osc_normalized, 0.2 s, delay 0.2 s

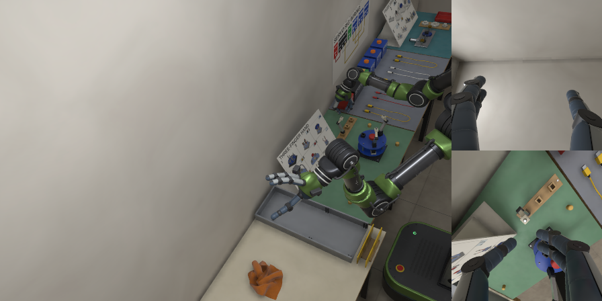R 683 -244 1024, -4 1 -100, -64 -77 2, 32, tips 0 -25 146, 12 24 147, -12 24 146. L 452 812 1666, 55 83 12, -4 17 -98, 126, tips 0 75 145, 12 -74 147, -12 -74 146. Base. Camera 43 1325 2592, 50 -47 -72, -81 -56 -20

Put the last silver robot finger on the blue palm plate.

[0.002, 0.004, -0.031, 0.000, 0.000, 0.000, 0.49, 0.000, 0.000, 0.000, 0.000, 0.000, 0.000, 0.000, 0.000, 0.000, -0.003, 0.001, 0.000, 0.000, 0.000, 0.000, -1.00, 0.000, 0.000, 0.000, 0.000, 0.000, 0.000, 0.000, 0.000, 0.000, 0.000, 0.000, 0.000]
